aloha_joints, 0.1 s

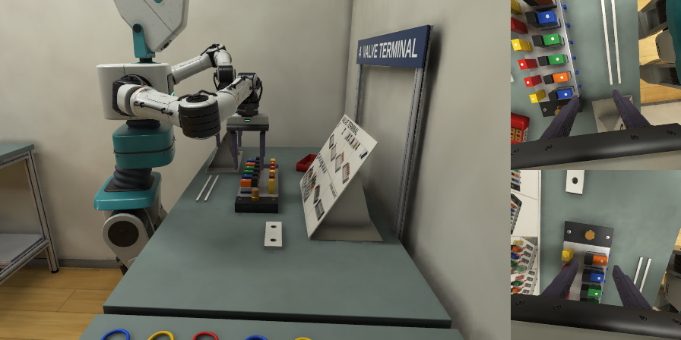R joints 81 55 -74 120 90 -100 -12, 386 -225 127, 0 0 -100, -97 23 0, 72. L joints 113 16 -103 113 -73 76 -11, 344 16 143, 1 0 -100, -97 22 -1, 72. Torso joints 381. Base. Camera 245 -1237 454, 15 94 -32, 99 -16 -1
[1.964, 0.280, -1.799, 1.965, -1.268, 1.334, -0.191, 0.56, 1.416, 0.959, -1.286, 2.100, 1.575, -1.751, -0.213, 0.57, 0.381, 0.000, 0.000, 0.000]

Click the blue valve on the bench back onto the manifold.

[1.963, 0.278, -1.800, 1.966, -1.260, 1.333, -0.189, 0.56, 1.415, 0.958, -1.287, 2.100, 1.573, -1.751, -0.213, 0.57, 0.381, 0.000, 0.000, 0.000]
